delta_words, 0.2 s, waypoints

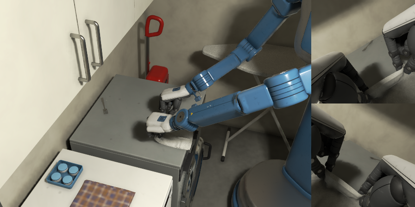R 49 1155 1278, -22 96 -14, -96 -19 20, 0, tips 10 57 176, 24 71 178, 9 64 89, -14 62 79, -31 60 72. L 7 1151 1159, -10 96 25, 89 20 -42, 0, tips 18 -53 178, 24 -72 178, 9 -64 89, -14 -61 79, -31 -60 71. Camera 2044, 0 64 77, 100 0 0

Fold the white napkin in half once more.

R right 1 tipaway 0 open 1t514529489i505472487m500500500r499500500l501500500 L up 1 near 3 tipaway 0 open 1t506467487i505530487m500500500r500499500l500500500
